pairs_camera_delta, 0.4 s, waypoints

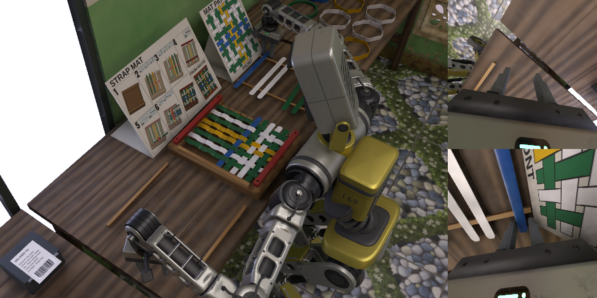R 180 -399 1912, 0 65 76, -83 -42 36, 25. L -180 307 1187, 0 65 76, -99 -8 7, 50. Base. Camera 1206, 0 -65 -76

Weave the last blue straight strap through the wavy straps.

R: position x=+0 y=-5 z=-5 grip=-11 | base forward=+0 left=+0 turn_left=+0.0
